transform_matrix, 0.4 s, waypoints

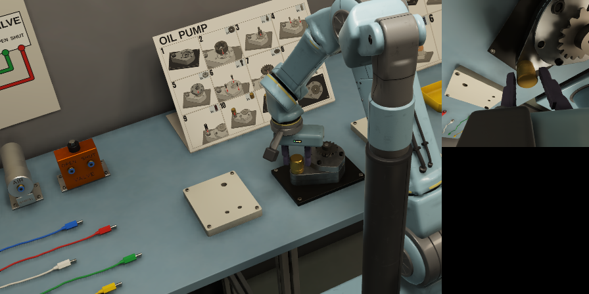R 452 59 74, 0 0 -100, -61 -79 0, 36. Camera -518 540 972, 75 -25 -61, -40 -91 -12
matrix: 0.794 -0.608 0.002 0.452 -0.608 -0.794 -0.001 0.059 0.003 0.000 -1.000 0.074; gripper: 0.036

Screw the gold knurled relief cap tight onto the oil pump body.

matrix: 0.968 0.252 0.003 0.436 0.252 -0.968 0.002 0.062 0.004 -0.001 -1.000 0.074
